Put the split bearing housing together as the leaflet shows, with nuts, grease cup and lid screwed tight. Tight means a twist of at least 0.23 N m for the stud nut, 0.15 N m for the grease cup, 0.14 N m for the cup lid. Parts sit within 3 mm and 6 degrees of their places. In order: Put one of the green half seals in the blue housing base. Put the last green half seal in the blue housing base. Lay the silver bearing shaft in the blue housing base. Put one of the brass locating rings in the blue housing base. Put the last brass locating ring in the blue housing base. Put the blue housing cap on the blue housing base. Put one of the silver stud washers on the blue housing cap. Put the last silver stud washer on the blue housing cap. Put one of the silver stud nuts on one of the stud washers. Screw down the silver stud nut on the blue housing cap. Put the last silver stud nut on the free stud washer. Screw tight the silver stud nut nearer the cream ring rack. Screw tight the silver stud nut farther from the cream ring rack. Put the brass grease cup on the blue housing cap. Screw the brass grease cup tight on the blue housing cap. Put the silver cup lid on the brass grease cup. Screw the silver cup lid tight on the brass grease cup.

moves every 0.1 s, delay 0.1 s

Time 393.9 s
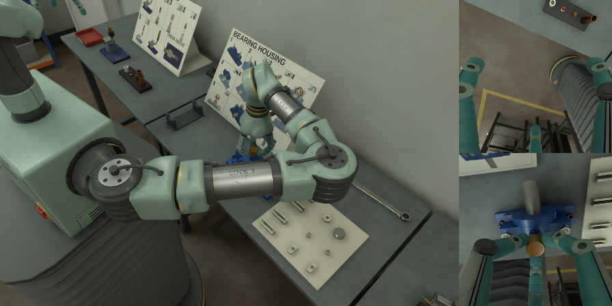C549 R521668399500600500486500401021t500481646i516509645m484509646e547613334 L356618512500600500600500505142t500582647i571459647m429459647e316588461

R499498499500576500500
R499498499500576500500
R499498499500575500500
R500499499500575500500
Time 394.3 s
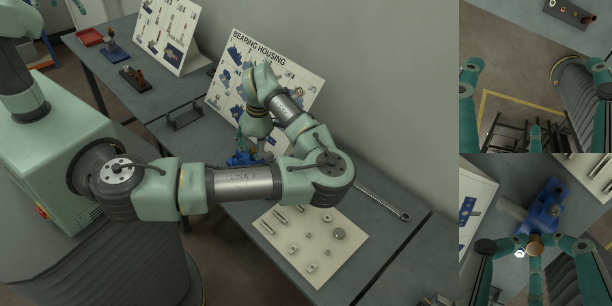C549 R521668399500600500418500443021t500481646i516509645m484509646e547617334 L356618512500600500600500505142t500582647i571459647m429459647e316588461

R500499499500575500500
R500499499500575500500
R500499499500575500500
R500499499500575500500
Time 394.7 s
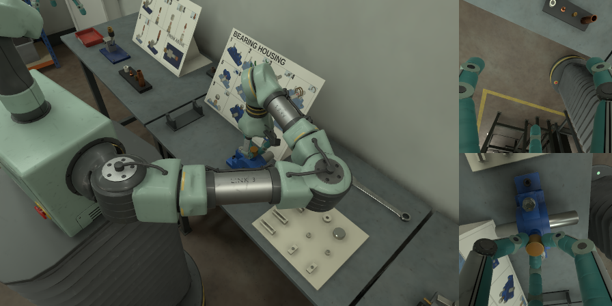C549 R521668399500600500402500521021t500481646i516509645m484509646e547623335 L356618512500600500600500505142t500582647i571459647m429459647e316588461

R500499499500575500500
R500499498500575500500
R500499498500575500500
R500499498500563500500
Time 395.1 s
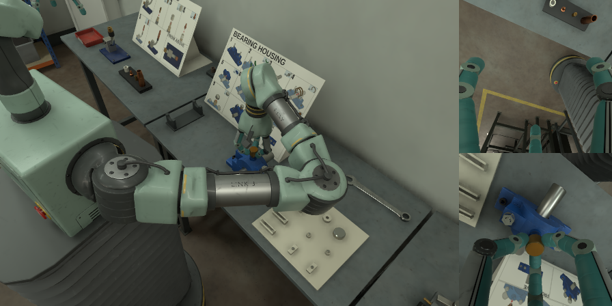C549 R521668399500600500441500581021t500481646i515509645m484509646e546627336 L356618512500600500600500505142t500582647i571459647m429459647e316588461

R500499498500541500500
R500499498500520500500
Rt500505498i494498497m505494497
R500499498500502500500
